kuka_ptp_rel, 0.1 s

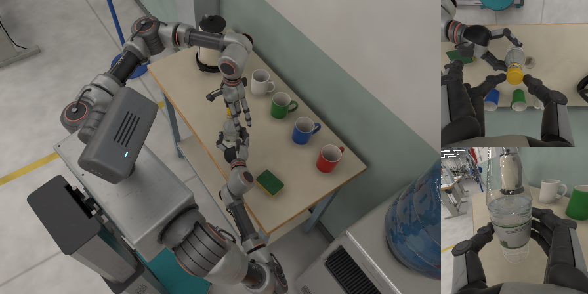R joints 19 28 -66 114 -21 -21 140, 501 60 87, 59 79 -14, 80 -60 0, 57, tips 0 -41 145, 23 33 147, 0 34 146, -23 33 146. L joints 95 24 -84 93 -85 98 143, 502 67 240, 0 0 -100, 29 96 0, 28, tips 0 24 145, 23 -89 139, 0 -22 146, -23 -88 140. Torso joints 731. Base. Camera -36 -457 1206, 35 39 -85, 72 -69 -2

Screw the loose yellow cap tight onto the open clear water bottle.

R: GRIP(42.5)
L: PTP_REL {A1 -0.01, A2 -0.06, A3 -0.01, A4 -0.03, A5 -0.01, A6 -0.01, A7 0.02}
L: GRIP(12.8)
L: SET_middle({middle_x 0.0, middle_y 1.3, middle_z 0.0})
